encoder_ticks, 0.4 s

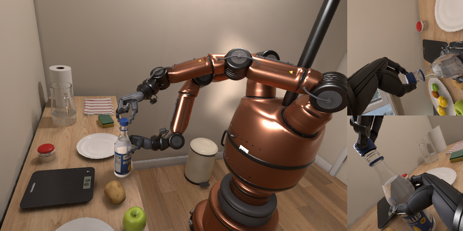R joints 6 96 12 67 2 -70 53, 688 -41 124, 86 50 -13, 50 -86 0, 57, tips 13 5 105, 18 75 105, 3 75 105, -11 75 102. L joints -48 97 -61 46 -19 35 29, 686 -45 250, 26 70 -66, -95 29 -7, 14, tips 13 -21 104, 13 -58 105, 5 -38 52, -8 -36 47. Torso joints 262. Camera 789 641 650, -35 -81 -46, -94 32 13
2117,3143,2184,2808,2071,1251,2651,57,13,5,105,18,75,105,3,75,105,-11,75,102,1506,3150,1357,2567,1837,2451,2382,14,13,-21,104,13,-58,105,5,-38,52,-8,-36,47,262

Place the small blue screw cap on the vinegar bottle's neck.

2117,3143,2185,2807,2072,1252,2651,42,16,46,93,17,50,102,3,61,103,-10,69,102,1517,3167,1354,2549,1837,2453,2393,0,18,-57,88,19,-23,87,5,-38,52,-8,-36,47,262
